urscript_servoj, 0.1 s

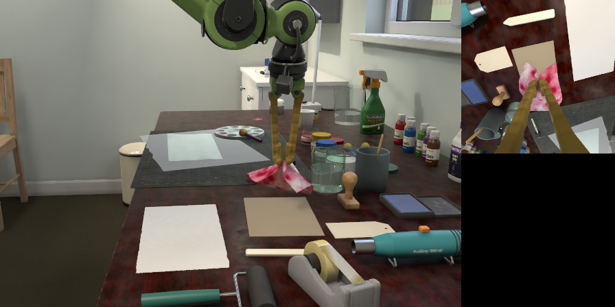R joints 42 32 128 8 89 -85, 611 -469 133, 10 9 -99, -67 74 0, 2. Torso joints 180. Camera -133 -969 386, 73 62 -27, 65 -76 0
servoj([0.7392, 0.5633, 2.2376, 0.1410, 1.5458, -1.4800])
rq_move(251)
set_torso([0.180])

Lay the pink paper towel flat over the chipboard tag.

servoj([0.8109, 0.6087, 2.3060, 0.2468, 1.5596, -1.5513])
rq_move(255)
